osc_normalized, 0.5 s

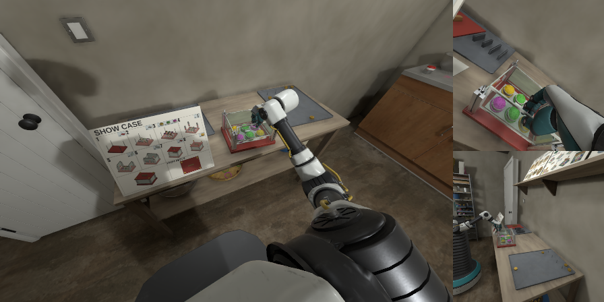R 530 -438 164, 8 -1 -100, 99 -11 8, 0, tips 15 39 124, 24 54 125, 6 53 125, -10 41 59, -22 41 53. Base. Camera 76 -41 637, 58 -30 -76, -45 -89 1

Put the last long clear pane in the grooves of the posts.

[-0.002, 0.003, -0.217, 0.003, -0.008, -0.006, 1.00, 0.000, 0.000, 0.000, 0.000, 0.000, 0.000, 0.000, 0.000, 0.000, 0.000, 0.000, 0.000, 0.000, 0.000, 0.000, 0.000, 0.000, 0.000]
